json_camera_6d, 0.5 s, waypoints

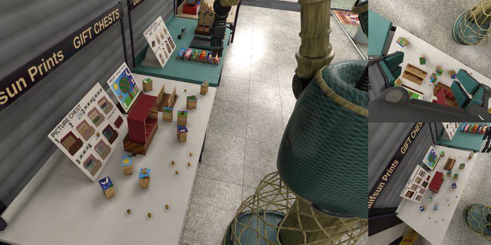R 169 -382 1321, -5 75 66, -1 66 -75, 112. Base. Camera 987, 5 -75 -66
{"arm": {"position": [0.169, -0.382, 1.321], "rotation": [0.999, 0.047, 0.026, -0.011, 0.660, -0.751], "gripper": 0.112}, "base": [0.000, 0.000, 0.000]}

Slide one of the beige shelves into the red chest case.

{"arm": {"position": [0.133, -0.362, 1.350], "rotation": [0.960, 0.218, -0.176, -0.276, 0.623, -0.732], "gripper": 0.102}, "base": [0.000, 0.000, 0.000]}
